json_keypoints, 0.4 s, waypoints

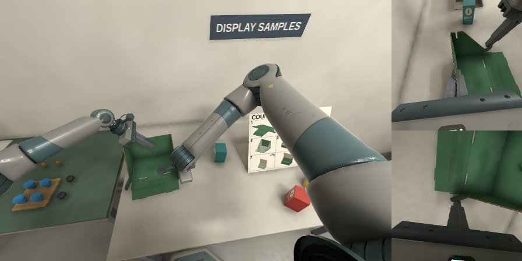R 504 -29 34, 34 1 -94, 94 4 34, 0. L 654 111 94, 3 -57 -82, -100 -4 0, 2. Base. Head -11 45. Camera 137 -15 682, 69 -14 -71, -20 -98 0
{"right": {"points": [463.1, -30.6, 147.2, 494.2, -29.7, 30.8, 513.0, -29.0, 37.6]}, "left": {"points": [651.1, 179.7, 191.9, 643.1, 110.3, 93.7, 665.3, 111.3, 93.8]}, "base": [0.0, 0.0, 0.000], "head": [-0.200, 0.780]}

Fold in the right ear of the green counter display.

{"right": {"points": [448.4, -1.9, 147.1, 479.5, -1.1, 30.8, 498.3, -0.6, 37.6]}, "left": {"points": [651.7, 179.5, 191.3, 644.6, 110.3, 93.1, 664.6, 111.0, 93.1]}, "base": [0.1, 0.2, 0.000], "head": [-0.198, 0.779]}
